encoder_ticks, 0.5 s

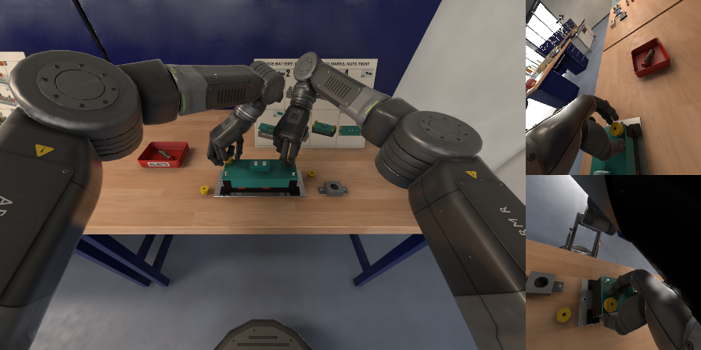R joints 107 7 -90 35 128 -115 -114, 563 -84 83, 0 0 -100, -87 49 0, 34, tips 15 22 125, 24 71 125, 6 71 125, -10 40 66, -21 39 59. L joints 122 0 -120 55 112 -115 157, 561 101 83, 0 0 -100, 39 -92 0, 34, tips 15 -22 124, 23 -71 125, 6 -71 125, -10 -41 66, -21 -39 59. Torso joints 180. Base. Head 0 36. Camera 167 0 412, 70 0 -71, 0 -100 0
3270,2131,1019,2445,3500,744,756,34,15,22,125,24,71,125,6,71,125,-10,40,66,-21,39,59,3438,2044,683,2672,3322,736,3835,34,15,-22,124,23,-71,125,6,-71,125,-10,-41,66,-21,-39,59,180,0,0,2048,2049,2453

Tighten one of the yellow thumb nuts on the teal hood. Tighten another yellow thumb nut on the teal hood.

3270,2135,1020,2452,3499,747,758,23,15,28,125,24,65,126,6,66,125,-10,40,65,-21,39,59,3438,2045,683,2673,3322,736,3834,25,15,-26,124,23,-67,125,6,-66,125,-10,-41,65,-21,-39,59,180,0,0,2048,2049,2453
